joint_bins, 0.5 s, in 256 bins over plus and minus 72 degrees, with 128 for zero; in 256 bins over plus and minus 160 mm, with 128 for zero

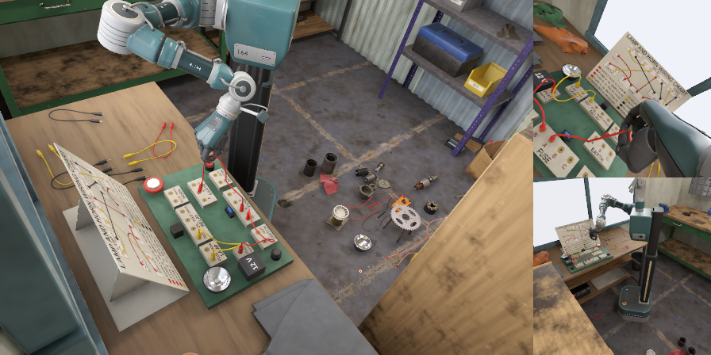R joints 102 21 -110 121 64 -96 132, 457 -10 982, 0 0 -100, 85 -52 0, 0, tips 17 42 107, 20 51 108, 6 45 63, -10 43 56, -22 42 51. Torso joints 720. Base. Camera 1211 182 1791, -67 -3 -74, -19 97 14

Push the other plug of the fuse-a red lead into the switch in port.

130 130 130 131 129 128 126 0 128 128 128 128 128 128 128 128 128 128 128 128 128 128 128 128 128 128 128
